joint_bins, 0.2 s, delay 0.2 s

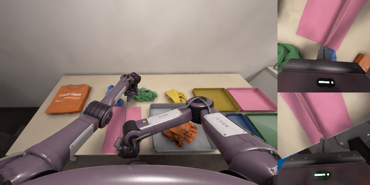R joints 62 8 -105 111 -65 -48 31, 259 85 113, 21 28 -94, -43 -84 -35, 2. L joints 54 -11 -17 25 -31 -97 -108, 589 73 112, -22 28 -94, -36 87 34, 2. Torso joints 851. Base. Head 0 50. Camera 132 -15 761, 64 1 -77, 0 -100 -1

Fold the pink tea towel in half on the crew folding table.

122 138 129 133 142 123 137 0 125 127 122 131 141 128 145 0 129 128 128 128 128 128
